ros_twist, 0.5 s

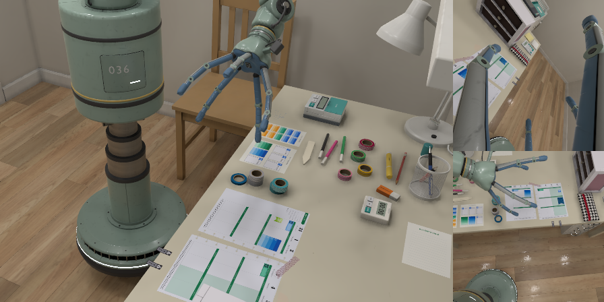R 577 133 294, 53 -65 -55, -79 -61 -4, 182, tips 0 -100 192, 137 -44 166, 59 81 192, -59 81 192, -137 -44 166. Camera 1366 -188 807, -75 32 -58, 36 93 4

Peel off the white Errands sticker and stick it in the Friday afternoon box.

twist: {linear: {x: -0.019, y: 0.023, z: -0.022}, angular: {x: 0.28, y: -0.16, z: -0.24}}
gripper: {position: 0.164}
thumb: {thumb_x: 0.000, thumb_y: 0.024, thumb_z: 0.000}
index: {index_x: 0.000, index_y: 0.000, index_z: 0.000}
middle: {middle_x: -0.016, middle_y: -0.020, middle_z: 0.000}
ring: {ring_x: 0.016, ring_y: -0.020, ring_z: 0.000}
little: {little_x: 0.000, little_y: 0.000, little_z: 0.000}
